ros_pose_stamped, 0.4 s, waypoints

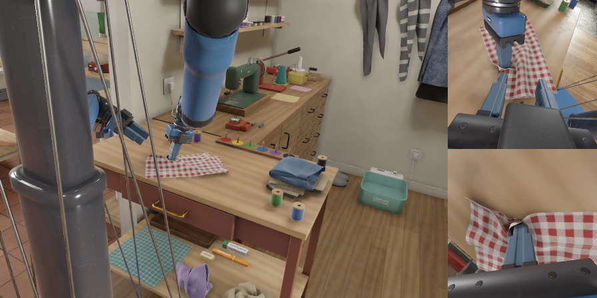R 470 152 836, -21 18 -96, 79 -55 -28, 0. L 397 231 922, 27 -81 -53, -94 -35 6, 46. Base. Camera -492 -530 1419, 82 40 -42, 46 -88 7
right_pose: {position: {x: 0.4698, y: 0.1518, z: 0.8357}, orientation: {x: -0.878, y: -0.458, z: 0.054, w: 0.129}}
right_gripper: {position: 0.0000}
left_pose: {position: {x: 0.3969, y: 0.2312, z: 0.9221}, orientation: {x: 0.725, y: -0.488, z: 0.384, w: 0.297}}
left_gripper: {position: 0.0461}
base: {forward: 0.0000, left: 0.0000, turn_left: 0.000}

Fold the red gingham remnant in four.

right_pose: {position: {x: 0.4710, y: 0.1492, z: 0.8473}, orientation: {x: -0.878, y: -0.458, z: 0.055, w: 0.128}}
left_pose: {position: {x: 0.4003, y: 0.2340, z: 0.9207}, orientation: {x: 0.765, y: -0.438, z: 0.374, w: 0.286}}
left_gripper: {position: 0.0361}
base: {forward: 0.0001, left: 0.0001, turn_left: 0.000}
